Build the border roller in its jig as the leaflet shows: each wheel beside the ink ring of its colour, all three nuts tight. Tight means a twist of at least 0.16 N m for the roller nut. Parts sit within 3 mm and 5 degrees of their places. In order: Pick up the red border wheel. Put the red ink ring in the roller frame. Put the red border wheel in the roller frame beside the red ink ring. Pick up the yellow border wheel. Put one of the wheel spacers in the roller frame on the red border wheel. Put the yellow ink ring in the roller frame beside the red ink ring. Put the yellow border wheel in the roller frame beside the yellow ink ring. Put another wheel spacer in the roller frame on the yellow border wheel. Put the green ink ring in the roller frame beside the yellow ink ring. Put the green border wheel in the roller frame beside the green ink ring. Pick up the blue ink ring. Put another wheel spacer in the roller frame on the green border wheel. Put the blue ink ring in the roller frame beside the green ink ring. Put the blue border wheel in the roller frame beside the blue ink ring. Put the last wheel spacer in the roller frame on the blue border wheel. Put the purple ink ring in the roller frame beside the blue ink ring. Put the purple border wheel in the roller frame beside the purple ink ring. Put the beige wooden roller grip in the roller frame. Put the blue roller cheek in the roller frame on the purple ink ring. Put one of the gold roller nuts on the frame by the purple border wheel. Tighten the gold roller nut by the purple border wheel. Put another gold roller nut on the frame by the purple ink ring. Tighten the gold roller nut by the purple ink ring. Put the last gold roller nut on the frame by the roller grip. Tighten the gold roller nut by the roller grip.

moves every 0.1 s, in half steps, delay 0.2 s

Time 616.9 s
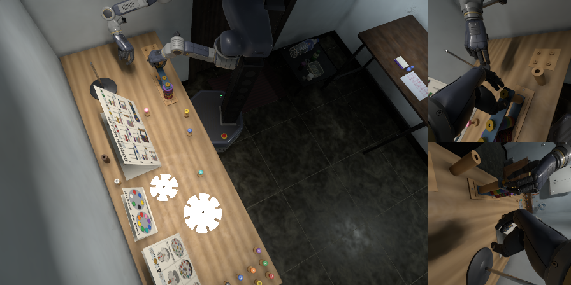C568 R418815485477586455589500455032t515523624i524570625m506571626r490540566l478539560e470755551 L465811480501600501599499490031t514477624i524430626m506430626r490458559l478459554e559791481

L500498503499392499500r500500502l500500502
L499498501497392500500r500500502e453464543
L499498501497392500500r500500502e431476531
L499500499497392500500r500500502l501500502
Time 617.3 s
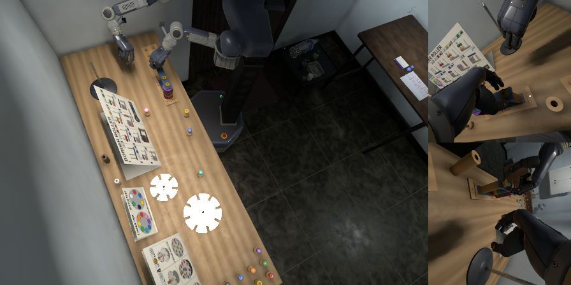C568 R418815485477586455589500455032t515523624i524570625m506571626r490540566l478539560e470755551 L465811481501600501568498574031t514476624i524430626m506430626r490459564l478461558e560776496

L500502497499392501500
L500506497500396500500r500501501
L500510497500412500500
L501510499500432500500
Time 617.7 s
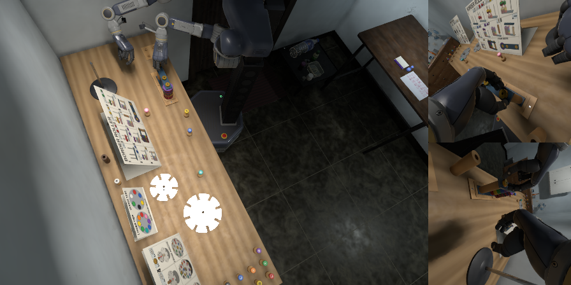C568 R418815485477586455589500455032t515523624i524570625m506571626r490540566l478539560e470755551 L464812481500600500492500600031t514476624i524430626m506430626r490459566l479461560e541767504

L503506497500462500500
L503500497500488500500
hold
hold
